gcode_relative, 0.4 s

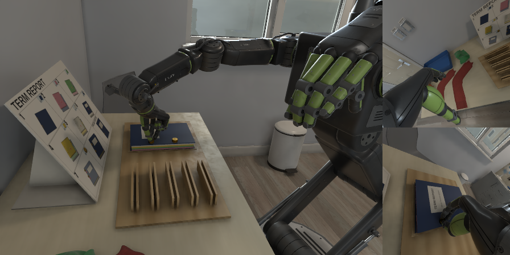R 553 -223 54, 1 -3 -100, -75 -66 1, 2, tips 12 41 122, 24 56 124, 7 60 123, -10 43 56, -22 41 51. L 441 297 343, 0 0 -100, -100 0 0, 96, tips 15 12 123, 21 -106 124, 4 -106 125, -13 -107 122, -28 -104 102. Base. Camera 760 540 466, -38 -82 -43, -92 39 6

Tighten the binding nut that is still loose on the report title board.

T1 G91 G1 X2.5 Y1.3 Z-0.9 A0.0 B-0.2 C-6.4 S0.0
T1 M100 (thumb) 0.2 1.2 -1.0
T1 M100 (index) -0.6 -0.9 -0.1
T2 G91 G1 X-0.4 Y-0.1 Z0.2
